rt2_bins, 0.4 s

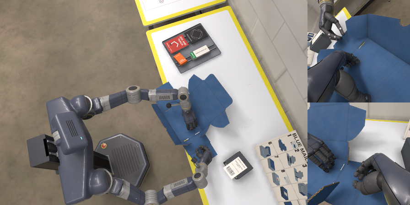R 631 -193 852, -16 66 -74, 98 21 -2, 7, tips 14 35 124, 21 57 125, 4 57 125, -13 58 122, -28 60 109. L 628 0 817, 1 -1 -100, 4 100 -1, 87, tips 14 4 123, 22 -97 126, 5 -98 125, -13 -99 121, -32 -96 107. Base. Camera 446 -359 2353, 1 34 -94, 94 -32 -10

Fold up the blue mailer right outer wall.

0 143 109 133 45 145 149 239 128 128 128 128 128 128 128 128 128 128 128 128 128 128 128 128 128 128 128 128 128 26 129 128 128 127 127 127 126 127 128 128 128 128 128 128 128 128 128 128
